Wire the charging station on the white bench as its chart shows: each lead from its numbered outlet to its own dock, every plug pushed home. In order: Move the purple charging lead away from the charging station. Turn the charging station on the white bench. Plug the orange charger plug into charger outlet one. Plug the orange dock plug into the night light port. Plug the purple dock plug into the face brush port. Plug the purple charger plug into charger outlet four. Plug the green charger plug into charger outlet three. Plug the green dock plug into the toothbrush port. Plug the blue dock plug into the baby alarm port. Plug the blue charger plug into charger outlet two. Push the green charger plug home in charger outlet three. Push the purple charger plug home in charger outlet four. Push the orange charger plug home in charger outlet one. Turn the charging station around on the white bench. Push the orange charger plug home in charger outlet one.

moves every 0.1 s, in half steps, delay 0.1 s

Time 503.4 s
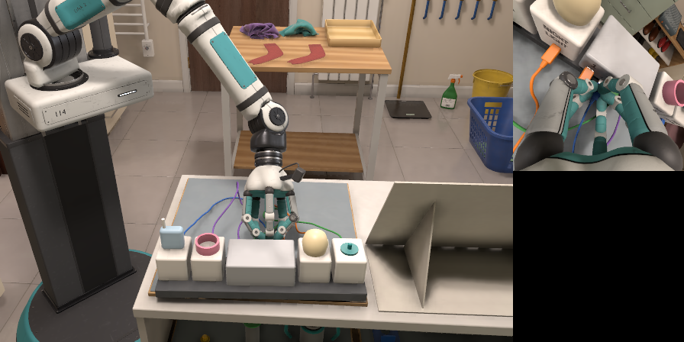C531 R506662445500573431405521523013t500485642i510496641m506509641r495517643l486490643e440544518

R497498493t500503499i496502498m498496498r502488495l508509495
Rm497496498l509509495
R498498496t500503499
Rt500503499
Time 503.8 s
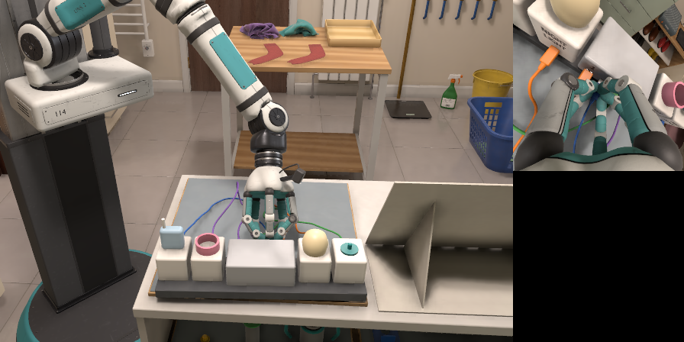C531 R506662444500573432405521523012t500486643i509496641m506509642r495517644l487490644e440544518

Ri496502498m497495497r502487494
Rt500503498l509509494
Rt500504498r503487494l510509494
hold
Rt500503499
hold
R497500493i496502498
Rt500504498m497494497
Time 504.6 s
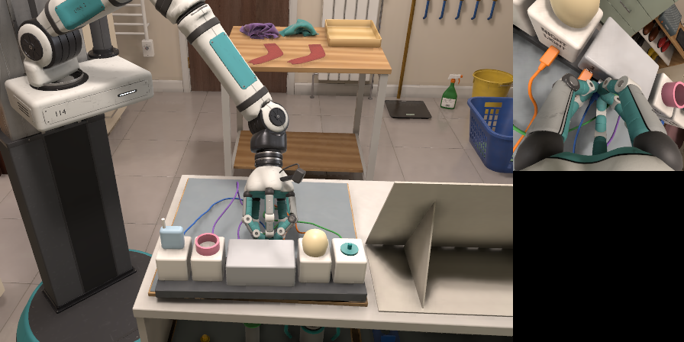C531 R506662444500573432405521523011t500487643i509497641m506509642r495517644l487490644e440544518

R496500491r503487494
hold
R496500491i495502498
Rm496494496r503486494
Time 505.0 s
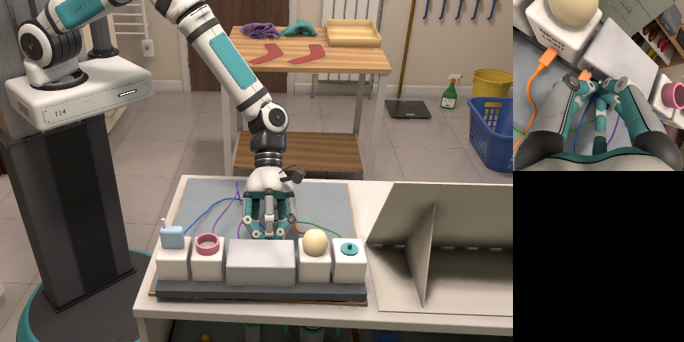C531 R506662443500573432405521523011t500488643i508497641m506509642r495516644l487490644e440544517

hold
Rl511510494
hold
hold
Rt500504498m496493496l511510493
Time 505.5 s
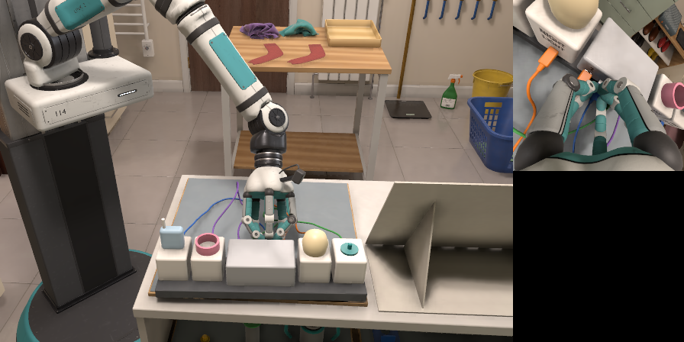C531 R506662443500573432405521523011t500487643i508497642m506510642r494516645l487490645e440544517

R499500495493500500500
R498498496488500500500i495502497
R497500498486500501500r504486493
R497500498484500500500
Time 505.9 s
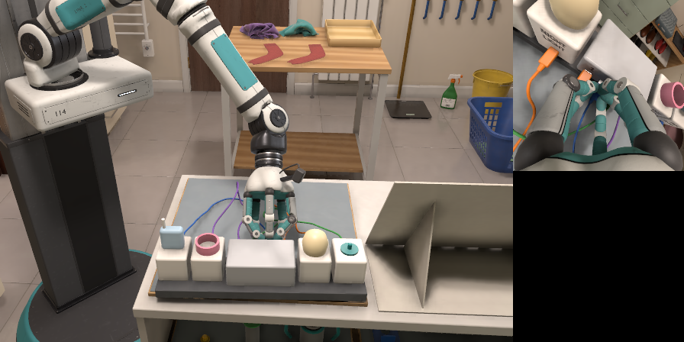C531 R506661443500570429405522522011t500488643i508497642m505510643r494516645l487490645e441545518

R498498496482500499500
R498498496484500500500t500504498l511510493
R498498496488500500500
hold
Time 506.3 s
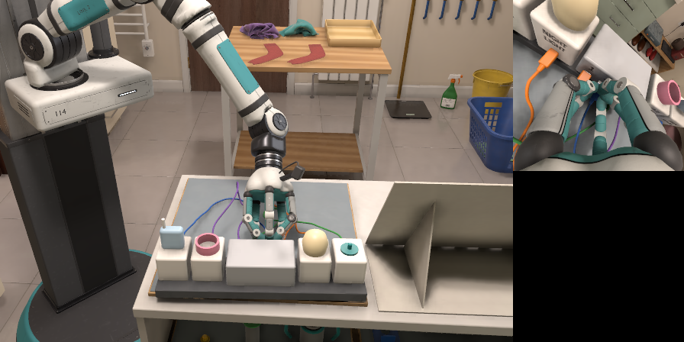C531 R506661444499562422405524520010t500488643i508497642m505509642r495516645l487490645e443547520

hold
Rl511510493
Rt500505497i494502496m496492495r505485492l513511492
R497500493t500511493i486505489m491485488r509478485l521514485
R496502491t500514492i483506487m489483486r511475483l523515483
R496502491t500513492r511475483l523515482
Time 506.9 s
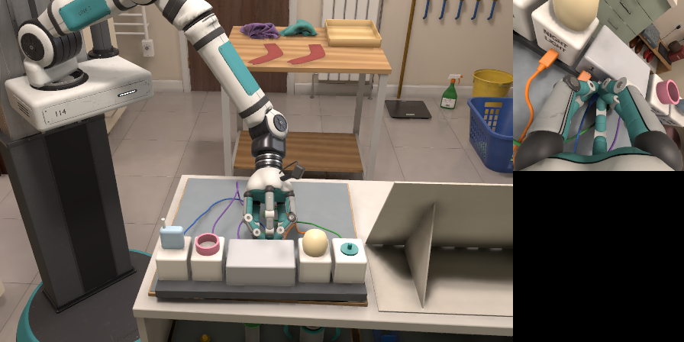C531 R506661444499560420405524519010t500489643i507498641m505509642r495516644l488490645e443548520

R496502491m488483486
Rt500512492l523516482
Ri484505488
hold
hold
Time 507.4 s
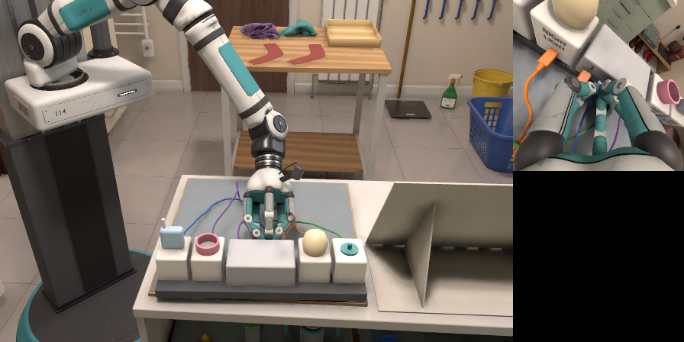C531 R506662444499560420405524519007t500490642i506499640m506509642r496515644l488489644e443548520

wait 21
R497500489t500518486i476507479m483476476r515469473l531519472
R498500487t500520485i475508477m482474474r517468471l532520470
R498500487m482474473r517468470l532520469
R498500485t500519485i476507477l532521469
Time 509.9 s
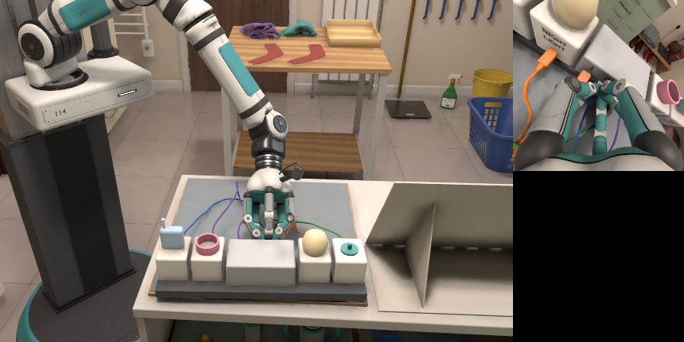C531 R506662444499560420405524519007t500491642i505499640m506509642r497514644l489489644e443548520

Rt500519485
R499500483
hold
R497500482i476507478
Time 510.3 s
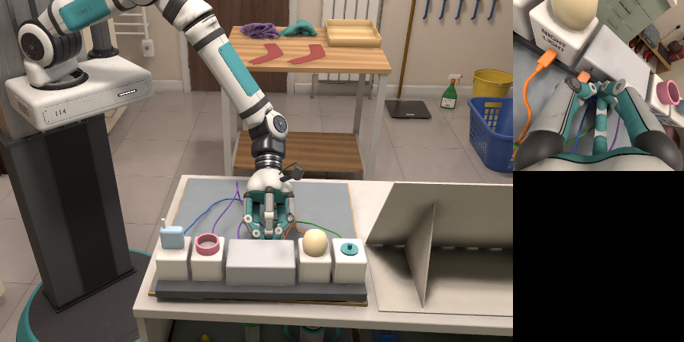C531 R506662443499560420405524519007t500491642i504500639m506509642r497514644l489489644e443548519

R498500480
hold
R498502485
R497502486
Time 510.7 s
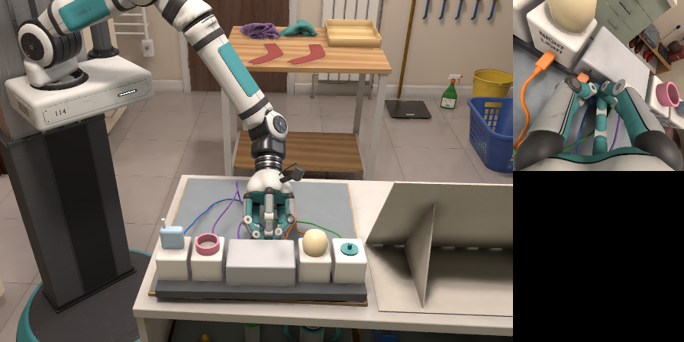C531 R506662442499560420405524519007t500491642i504500639m506509642r497514644l489489644e443548519

hold
hold
R497500489493500500500t500515490i482505485m485478480r512472478l527518477
R497498493487500502500t500509494i488503492m489484488r508478486l520515485
R498494496486500501500t500504498i495501497m493489493r504484492l513513491
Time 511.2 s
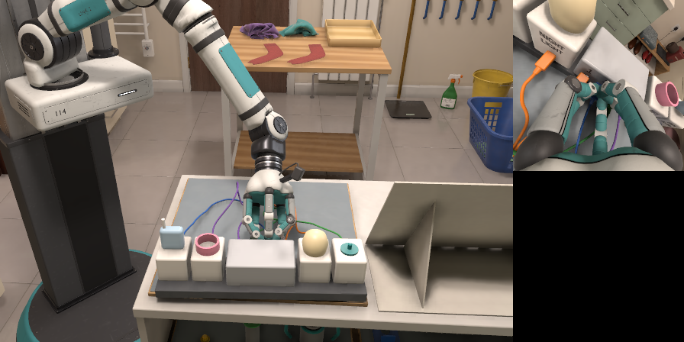C531 R506661442499558419405524519007t500491642i504500639m506509642r497515644l489489644e444549519

R497492498486500501500t500502499i498500499m495492496r502487494l510511494
R497494498489500498500t500501499i500499500m497495497r501488495l508510495
Rt500500499i502499501m497496498r500490496l506509496
R497498501502500501500t500500499m498497498r499490497l506509496
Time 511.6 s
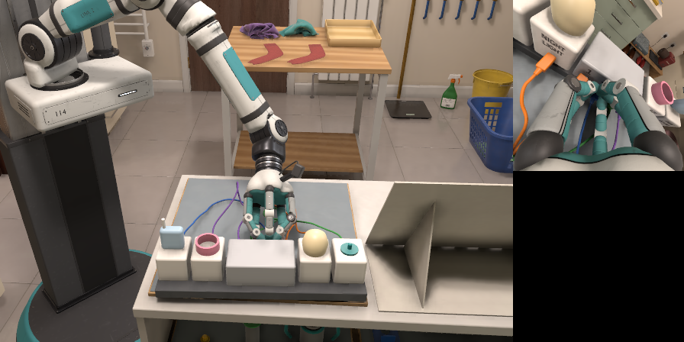C531 R506661443499552414405526517010t500488643i506498641m507509644r496516645l488489645e445550521

Rt500501500l506509496
Rr500490496
hold
hold
R497494501498500499500t500500499i502500501m498498498r499491497l505509497
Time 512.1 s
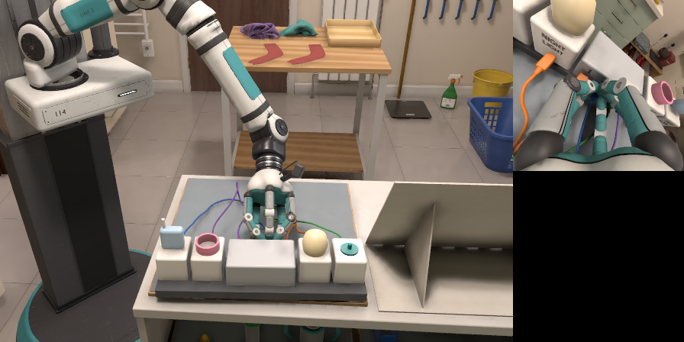C531 R506661443499553415405525517011t500488644i507497641m508510644r496516645l487489646e445550521

R496492502497500498500t500499500i503499502r498492498l504508497
R498492503i503499502m499499499r498493498l504508497
Ri503499502l504508497
Rm499499499l504508497
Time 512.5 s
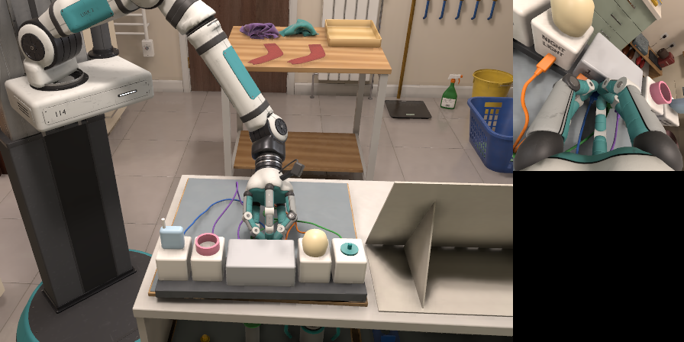C531 R506660443499552414405526517013t500486644i509497643m508510644r494517646l486489647e445550521

Ri503500501r499493497l504507497
Rt500500501m500500499r500494497l504505497
R496496502t500498501i505499502m501502501r499496498l502504498
R497494505t500493502i509497503m505506502r495501500l496502499
R499490506t500489501i513496503m507510502r493505500l491501500
R498486508t500490501i512496502m507509502r492505500l491501500
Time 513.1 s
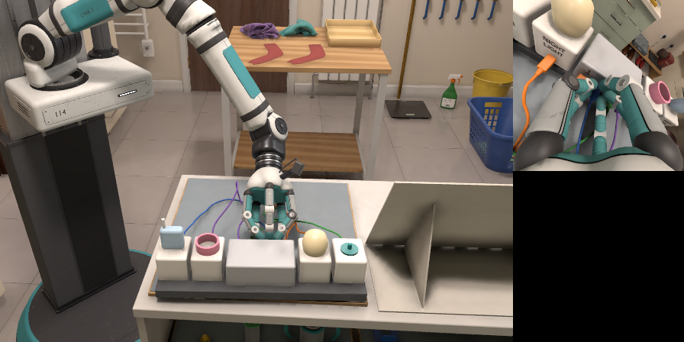C531 R506659443499551414405526517020t500482646i516495645m510513645r492519646l483490646e445549521

R497484510r492503500l491501500
R497480510l495502500
R497476512r498500500l498501500
R497474517t500499500m501502500
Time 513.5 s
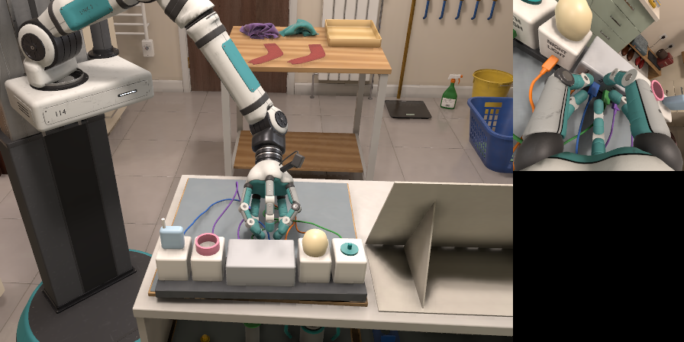C531 R506656445499551414405526517037t500474647i525492647m515521647r484522646l474492646e444547523

R498468522t500497500i502499500m502503500r499501500l498499500
R498464527t500499500i501500500m501501500r500501500l499500500
R497464528t500496500i504499500m502503500r498503500l496499500
R497468524t500496500i504499500m502503500r498503500l496499500
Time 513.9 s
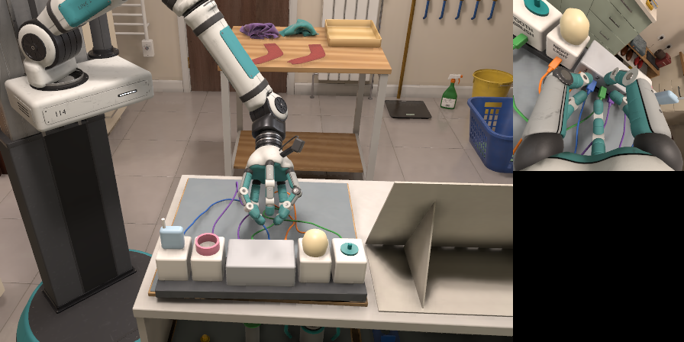C531 R506649451499552414405526516040t500472647i527491647m517523647r483523646l473491646e442542526

R499478513
R497492505
hold
hold
R497492498502494501500t500499500i501500500m501501500r499501500
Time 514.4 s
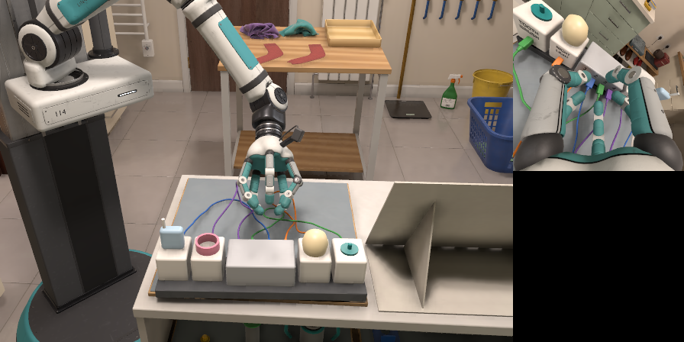C531 R506646453499552414405526517047t500468647i530490647m519525647r482525646l470490646e440539528

R496488495503486502500t500498500i502499500m501502500r499502500l499499500
R492480490505476503500t500496500i504499500m503504500r497504500l496499500
R490472485508466507500t500499500i501499500m501501500r499501500l498499500
R490464478509458508500t500496500i504499500m502503500r498503500l496499500
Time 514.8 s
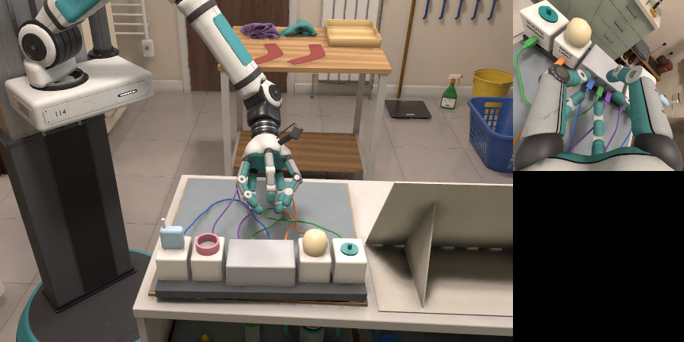C531 R506644452507553416403524507051t500466647i532490647m520527647r480527646l468490646e437535527

R491460476512454507500t500499500i502499500m501501500r499501500l498499500
R490460478511452509500t500495500i505498500m503504500r497504500l495498500
R492464479510452511500t500499500i501500500m501501500r499501500l499499500
R492472479508454510500t500496500i504499500m503504500r497504500l496499500
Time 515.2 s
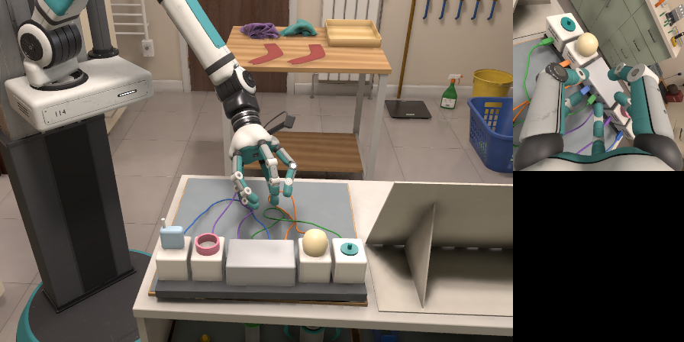C531 R505636448530561426405518476057t500463647i535488647m522530647r478530646l465489646e424524524

R491480476507454511500t500499500i501500500m501501500r499501500l499500500
R491490476506454513500t500495500i504498500m503504500r497504500l496499500
R493494477506454513500t500499500i501499500m501501500r499501500l499500500
R494496478507454516500t500496500i504499500m502504500r498503500l496499500
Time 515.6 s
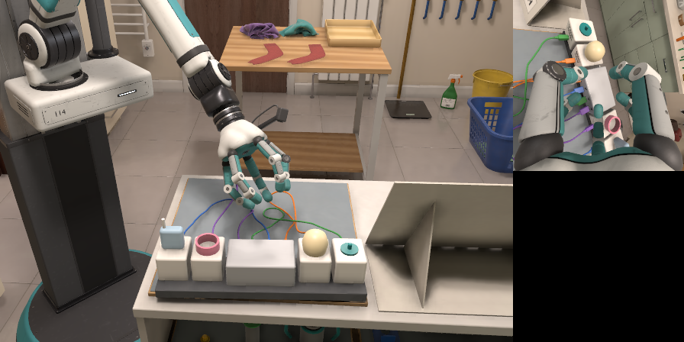C531 R505633443547568443417512446064t500460647i538488647m524532647r476532647l462488646e415519520

R494496478504454516500t500499500i501500500m500501500r500501500l499500500
R494496478504452516500t500496500i504499500m502503500r498504500l496498500
R495496476501452517500t500499500i501500500m501501500r499501500l499499500
R494498475500452519500t500496500i504499500m503503500r497503500l496498500
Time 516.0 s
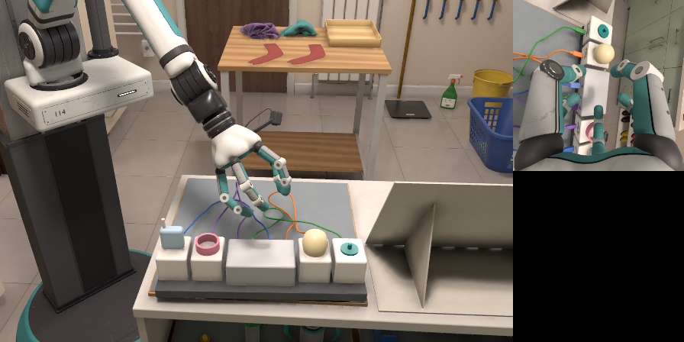C531 R504633439554576464440505420070t500457647i541487647m525535647r475535647l459487647e412520514

R495500476499450521500t500499500i501500500m501501500r499501500l499500500
R495498476498450522500t500496500i504498500m502503500r498503500l496499500
R494498478498450522500t500499500i501499500m500501500r500501500l499500500
R495500476499450525500t500496500i504498500m502503500r498503500l496499500
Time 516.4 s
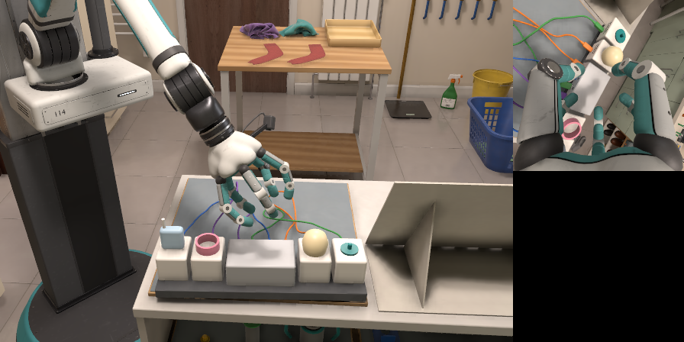C531 R504633434551584483473497404076t500454647i543486647m527537647r473537647l457486647e412524507

R495502476497450528500t500499500i501500500m501501500r499501500l499500500
R495504476494450529500t500496500i504499500m503504500r497504500l496499500
R497504477493450531500t500499500i501500500m501501500r499501500l499500500
R499504478494452534500t500496500i504499500m503503500r497503500l496499500
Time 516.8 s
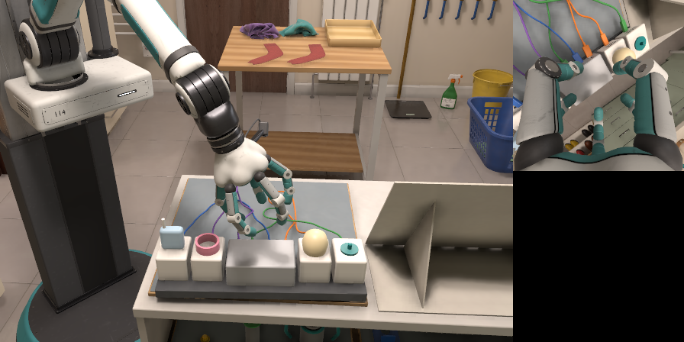C531 R503634430536593498512493401081t500451647i546485647m528539647r471539647l454485647e417533500

R499504478494454534500t500499500i502500500m501501500r499501500l498499500
R498504480492460533500t500496500i505499500m503504500r497504500l495498500
R498502485493468528500t500499500i501499500m501501500r499501500l499499500
R497500489495478520500t500496500i504498500m502504500r498504500l496499500
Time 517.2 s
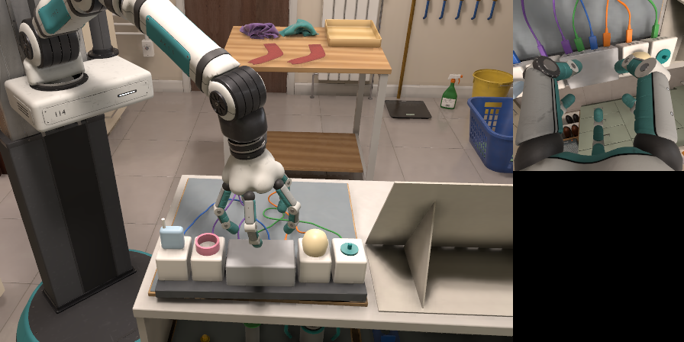C531 R502636425512599502547496412087t500448647i549484647m531542647r469542647l451484647e425547495

R497500493496488514500t500494500i506498500m504505500r496505500l494498500
R498500496498494508500t500491500i510497500m506508500r495508500l491497500
R497498498499498502500t500489500i511497500m507509500r493509500l489496500
Rt500489500i511496500m507510500r493510500l488496500
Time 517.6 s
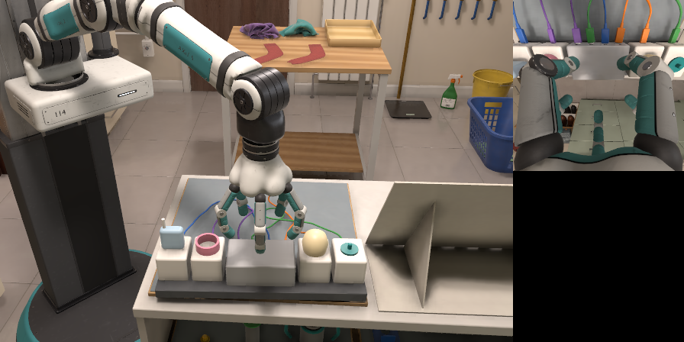C531 R502636423500600500557500418100t500442647i555482647m534547647r466547647l445482647e430555493

Rt500488500i511496500m507510500r493510500l488496500
Rt500489500i511496500m507510500r493510500l489497500
Rt500488500i512496500m507509500r493509500l489497500
Rt500489500i511497500m507509500r493509500l489497500
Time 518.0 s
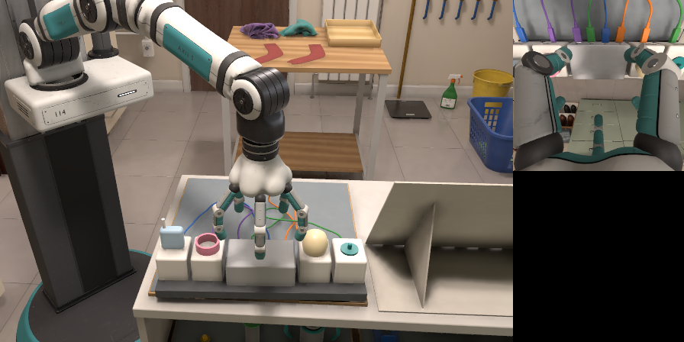C531 R502636423500600500557500418129t500427647i568478647m543559647r457559647l431477647e429554493

Rt500490500i511497500m506509500r493509500l489496500
Rt500493500i510497499m506509499r494509499l490497499
Rt500494500l494498500
Rl497499500
